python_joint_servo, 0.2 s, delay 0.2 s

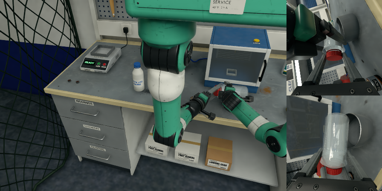R joints -37 11 77 -47 -37 -31, 474 27 99, 89 12 -44, -45 1 -89, 71. L joints -6 -3 74 121 -25 -47, 447 66 110, 89 -45 -8, 2 22 -98, 51. Torso joints 364. Base. Camera -462 81 786, 73 29 -62, 33 -94 -6
right.servo_j([-0.653, 0.196, 1.336, -0.823, -0.653, -0.541])
right.gripper.move(0.071)
left.servo_j([-0.102, -0.046, 1.297, 2.107, -0.431, -0.814])
left.gripper.move(0.051)
torso.move(0.364)
base.move(0.000, 0.000, 0.000)

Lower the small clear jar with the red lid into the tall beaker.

right.servo_j([-0.654, 0.196, 1.336, -0.824, -0.653, -0.541])
right.gripper.move(0.063)
left.servo_j([-0.102, -0.043, 1.283, 2.142, -0.441, -0.848])
left.gripper.move(0.073)
